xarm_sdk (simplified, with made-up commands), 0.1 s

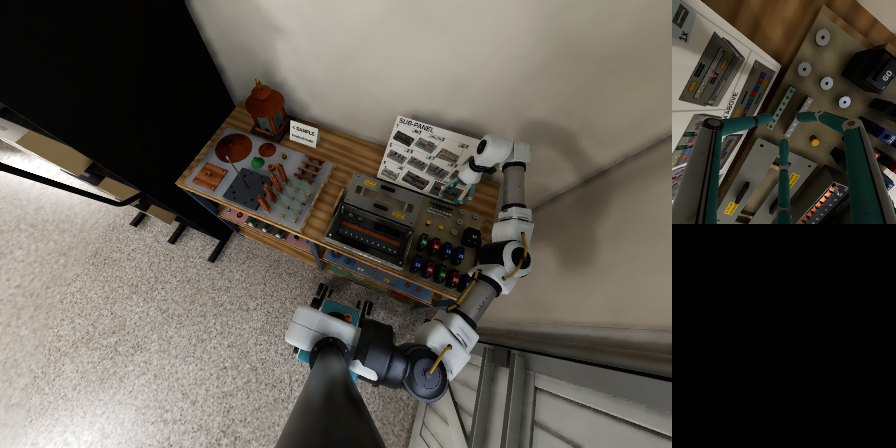R 717 -280 113, -6 0 -100, -100 5 6, 43, tips 0 -26 199, 25 15 199, -25 15 199. Base. Camera 92 13 988, 34 14 -93, 36 -93 -1
arm.set_servo_cartesian([717.2, -280.4, 113.0, 176.5, 0.0, -92.7])
arm.set_gripper_position(210)
arm.move_thumb(0.0, -26.2, 199.3)
arm.move_index(25.0, 14.6, 199.4)
arm.move_middle(-25.0, 14.6, 199.4)
base.move(0.0, 0.0, 0.0)

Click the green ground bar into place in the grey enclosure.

arm.set_servo_cartesian([720.9, -280.8, 68.4, 177.1, -0.2, -91.9])
arm.set_gripper_position(209)
arm.move_index(24.7, 14.3, 199.2)
arm.move_middle(-24.7, 14.3, 199.2)
